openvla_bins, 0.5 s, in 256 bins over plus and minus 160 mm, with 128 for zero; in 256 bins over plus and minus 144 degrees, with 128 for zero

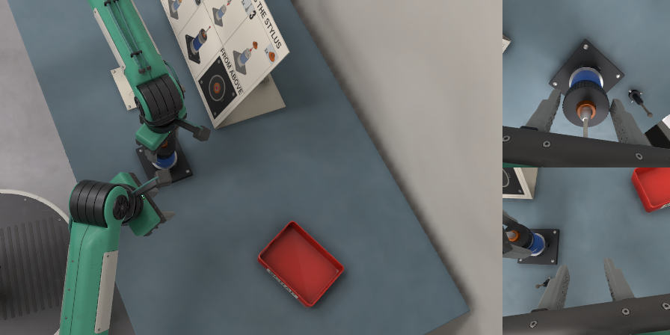R -177 72 1088, 31 7 95, 59 77 -25, 46. L -193 -50 1224, -11 38 92, -56 74 -37, 65. Camera 1232, 11 -38 -92

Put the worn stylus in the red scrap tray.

128 128 128 128 128 128 106 127 128 128 133 110 84 151
